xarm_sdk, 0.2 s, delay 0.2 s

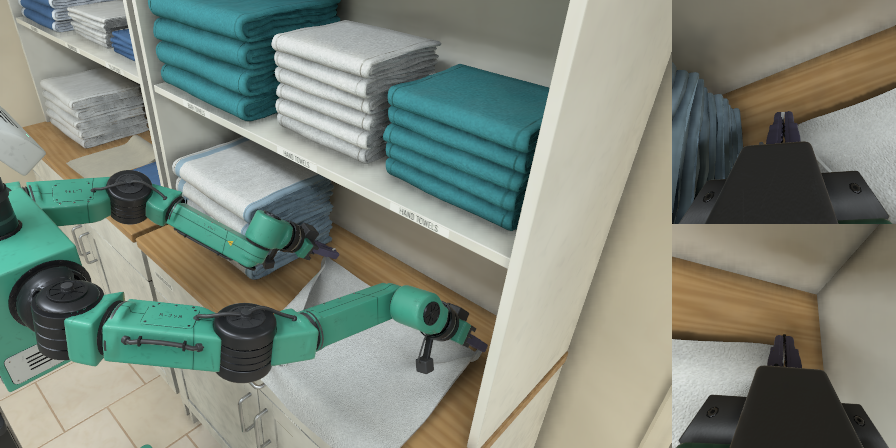R 673 -535 48, 68 -21 -71, -4 -97 25, 3. L 670 -121 54, 77 -8 -63, -23 -96 -15, 3. Camera -37 -865 810, 58 60 -55, 72 -69 0
right.set_servo_cartesian([673.3, -534.9, 48.4, 160.4, -41.6, 10.6])
right.set_gripper_position(31)
left.set_servo_cartesian([670.0, -120.6, 53.8, -166.4, -49.7, -23.6])
left.set_gripper_position(28)

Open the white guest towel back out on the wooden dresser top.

right.set_servo_cartesian([676.1, -537.4, 44.6, 160.5, -42.2, 10.7])
right.set_gripper_position(54)
left.set_servo_cartesian([671.3, -109.8, 50.5, -165.6, -49.8, -20.7])
left.set_gripper_position(1)
